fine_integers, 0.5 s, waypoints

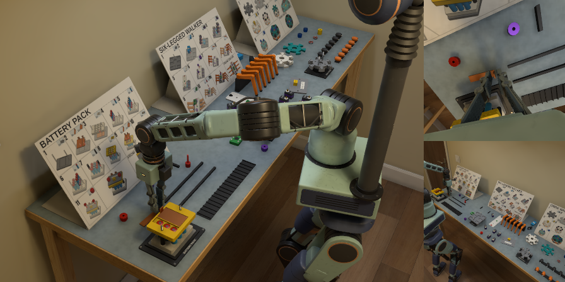R 507 199 32, 0 0 -100, -36 -93 0, 16. Base. Camera 46 1272 1173, 21 -76 -61, -96 -27 1
50660,19940,3227,-30876,5789,16,1599,0,0,0

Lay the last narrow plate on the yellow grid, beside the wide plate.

50611,19911,2559,-30860,5796,-32,0,-23,-14,0
